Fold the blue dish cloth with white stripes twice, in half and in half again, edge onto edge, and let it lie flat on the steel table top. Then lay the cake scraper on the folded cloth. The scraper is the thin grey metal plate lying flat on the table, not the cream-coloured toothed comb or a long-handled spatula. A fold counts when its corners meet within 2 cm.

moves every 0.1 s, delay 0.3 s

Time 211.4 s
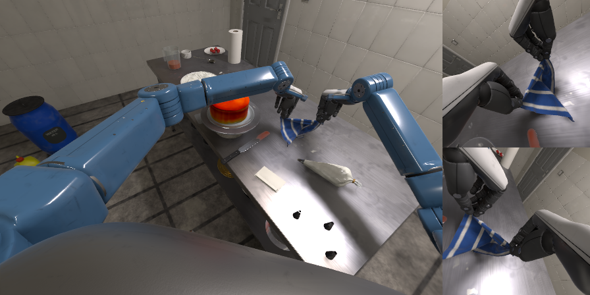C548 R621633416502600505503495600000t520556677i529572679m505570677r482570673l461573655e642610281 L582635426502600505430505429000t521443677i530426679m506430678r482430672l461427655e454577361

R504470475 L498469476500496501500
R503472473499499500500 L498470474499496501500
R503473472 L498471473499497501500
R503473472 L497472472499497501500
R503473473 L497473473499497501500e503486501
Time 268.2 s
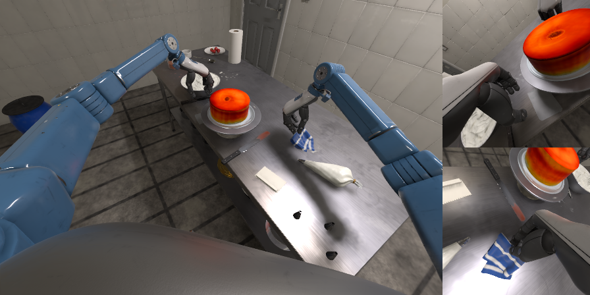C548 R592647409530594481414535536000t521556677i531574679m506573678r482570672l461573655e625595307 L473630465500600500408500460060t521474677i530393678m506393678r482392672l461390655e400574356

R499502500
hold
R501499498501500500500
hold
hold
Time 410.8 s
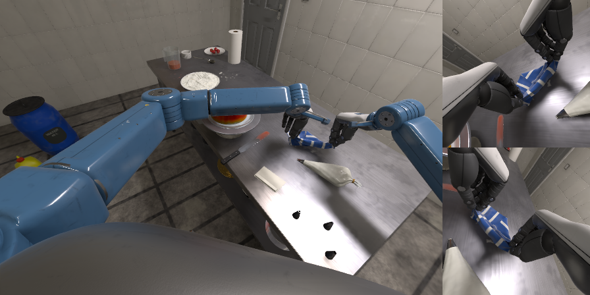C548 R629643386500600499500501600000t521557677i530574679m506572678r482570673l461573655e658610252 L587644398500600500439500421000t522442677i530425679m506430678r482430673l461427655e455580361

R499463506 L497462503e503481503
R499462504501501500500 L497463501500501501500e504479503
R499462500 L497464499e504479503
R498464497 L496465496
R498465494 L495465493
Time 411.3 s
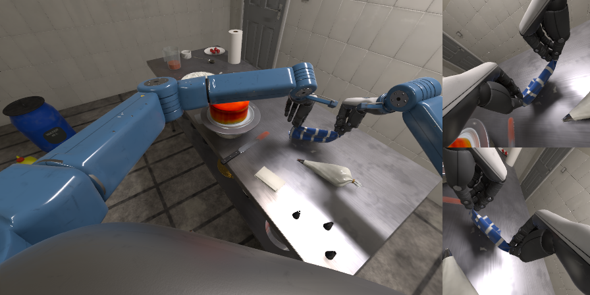C548 R629626390500600500500500600000t521557677i530574679m506572678r482570673l461573655e658605259 L587627401501600500439501421000t522442677i530425679m506430678r482430673l461427655e455573362

R497466492 L495467492
R496471491 L495472491
R497477492 L496477493
R498486495 L498486496
hold
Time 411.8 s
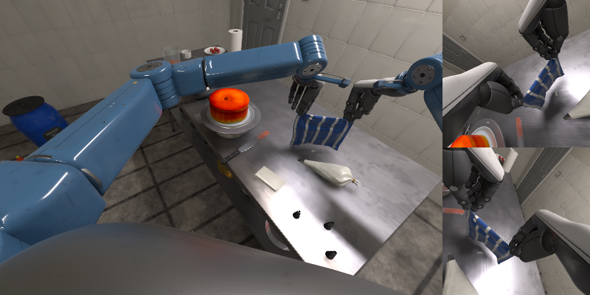C548 R629608388500600501501499600000t521557677i530574679m506572678r482570673l461573655e660599263 L585609398500600501438501421000t522442677i530425679m506430678r482430673l461427655e454562364

L499499499
hold
R498498499
hold
L497498499
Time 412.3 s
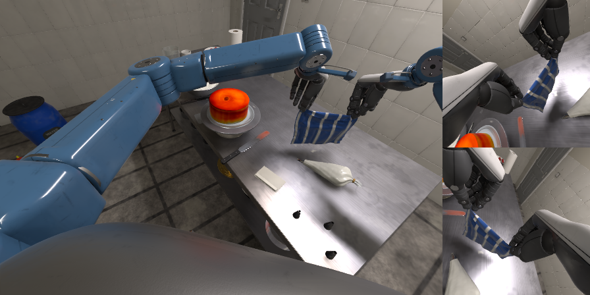C548 R629604386500600501500500600000t521557677i530574679m506572678r482570673l461573655e660596264 L585604397500600500438500421000t522442677i530425679m506430678r482430673l461427655e454559364

R498498499 L497498499
hold
hold
hold
hold
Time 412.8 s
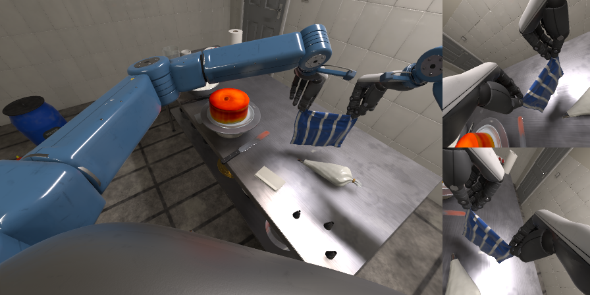C548 R628603386500600500500500600000t521557677i530574679m506572678r482570673l461573655e660596264 L585604397500600500438500421000t522442677i530425679m506430678r482430673l461427655e453559364

hold
hold
hold
hold
hold
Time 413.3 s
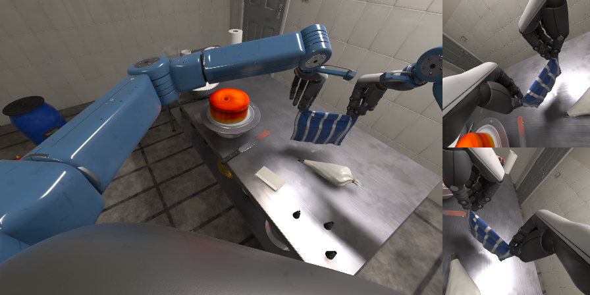C548 R628603386500600500500500600000t521557677i530574679m506572678r482570673l461573655e660596264 L585604397500600500438500421000t522442677i530425679m506430678r482430673l461427655e453559364

hold
R499498499
hold
hold
hold
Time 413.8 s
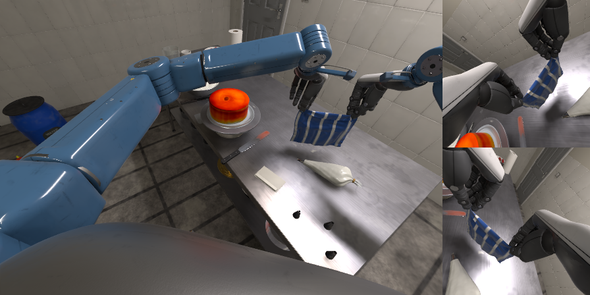C548 R628603386500600500500500600000t521557677i530574679m506572678r482570673l461573655e660596264 L585604397500600500438500421000t522442677i530425679m506430678r482430673l461427655e454559364

hold
hold
hold
hold
hold
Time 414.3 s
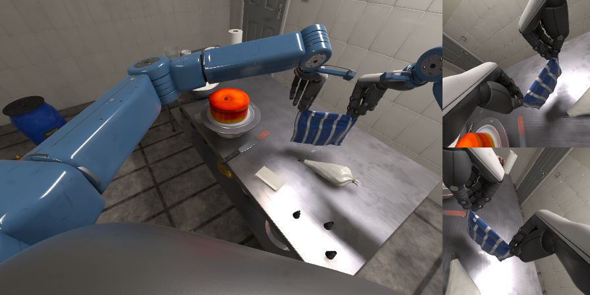C548 R628603386500600500500500600000t521557677i530574679m506572678r482570673l461573655e660596264 L585604397500600500438500421000t522442677i530425679m506430678r482430673l461427655e454559364

hold
hold
hold
hold
hold
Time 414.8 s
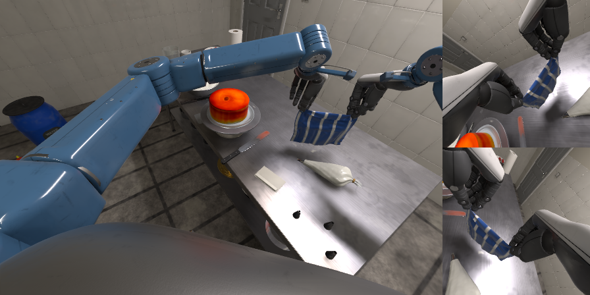C548 R628603386500600500500500600000t521557677i530574679m506572678r482570673l461573655e660596264 L585604397500600500438500421000t522442677i530425679m506430678r482430673l461427655e454559364

hold
hold
hold
hold
hold
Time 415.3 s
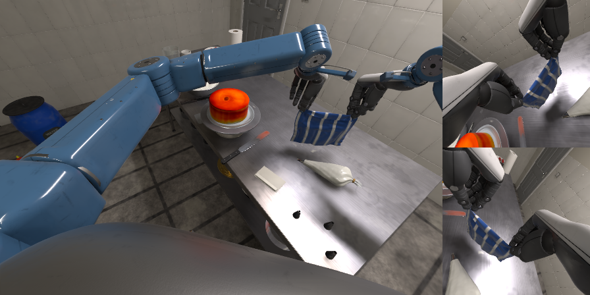C548 R628603386500600500500500600000t521557677i530574679m506572678r482570673l461573655e660596264 L585604397500600500438500421000t522442677i530425679m506430678r482430673l461427655e454559364

hold
hold
hold
hold
hold
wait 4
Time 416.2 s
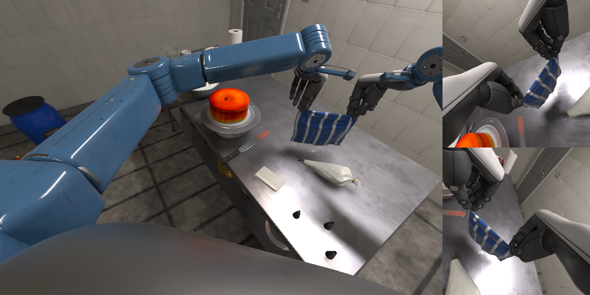C548 R628603386500600500500500600000t521557677i530574679m506572678r482570673l461573655e660596264 L585604397500600500438500421000t522442677i530425679m506430678r482430673l461427655e454559364

hold
R499499497 L498499497
R497502489501499499500 L497502489501500499500
R495507482502499499500 L495507481502499499500e496505500
R495514484 L496515483e497507500
R498520492499500500500e500507491 L498520492500500500500
R501524506 L500524507498500501500
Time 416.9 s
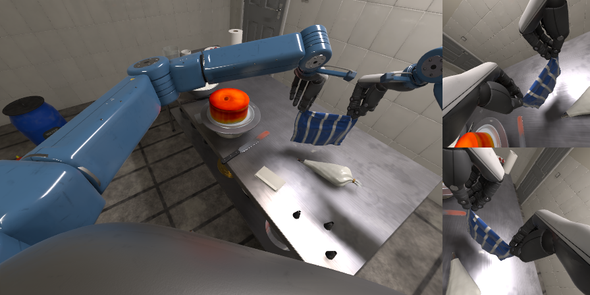C548 R628604385500600501500499600000t521557677i530574679m506572678r482570673l461573655e661596262 L584604395500600501438501421000t522442677i530425679m506430678r482430673l461427655e453560364

R503520517498500501500 L502521518
R504519523 L504520524498500500500
R505515527 L505515527
R506513527 L506514527
R506515526501500499500 L505515527
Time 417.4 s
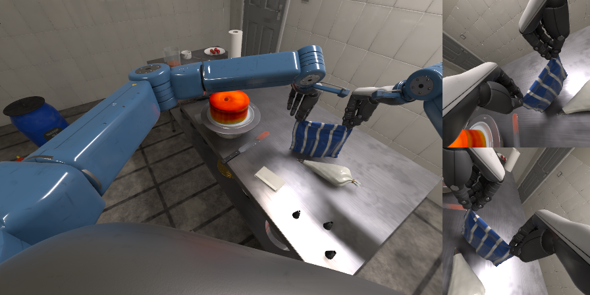C548 R628615384500600500500500600000t521557677i530574679m506572678r482570673l461573655e661600259 L585616395500600501439500421000t522442677i530425679m506430678r482430673l461427655e453565364

R505518525 L505517526
R505520524 L505520525
R504520523 L504522523502500499500
R504521521502500499500 L504521521
R503521519503500499500 L504520519503500498500
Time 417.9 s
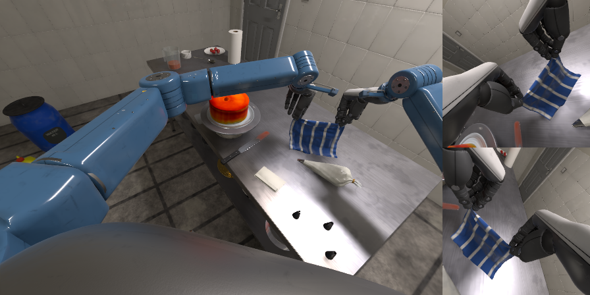C548 R631624398500600499499501600000t521557677i530574679m506572678r482570673l461573655e655603268 L588625409499600499439499421000t522442677i530425679m506430678r482430673l461427655e458569362

R504521517 L503521518e512511495
R503519515503501499500 L502519515503500499500e512510495
R502516513503501498500 L502515513503499499500e512508495
R501508507503500499500 L501509508
R499501502 L499502502502500499500
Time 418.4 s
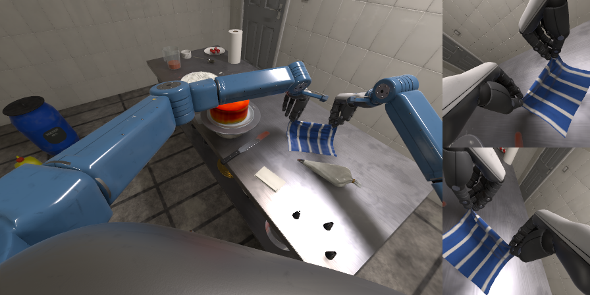C548 R634636410500600500499500600000t521557677i530574679m506572678r482570673l461573655e649606274 L591637420500600500439500421000t522442677i530425679m506430678r482430673l461427655e464575360

hold
hold
hold
L499499500
R500499500
